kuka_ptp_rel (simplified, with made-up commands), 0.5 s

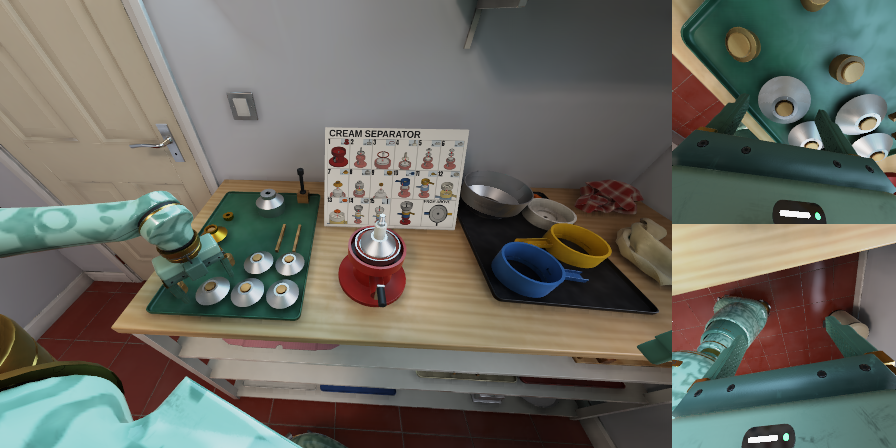R joints 95 71 -72 119 -131 131 -21, 400 -340 216, 0 0 -100, 37 -93 0, 110. L joints 85 97 -99 130 -128 87 74, 297 421 45, 0 0 -100, 91 -43 0, 92. Torso joints 327. Base. Head 23 43. Camera 146 32 509, 67 28 -68, 39 -92 0

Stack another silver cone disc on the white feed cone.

L: PTP_REL {A1 -1.73, A2 -1.40, A3 -1.74, A4 -1.23, A5 -0.70, A6 -3.44, A7 2.09}
L: GRIP(70.1)
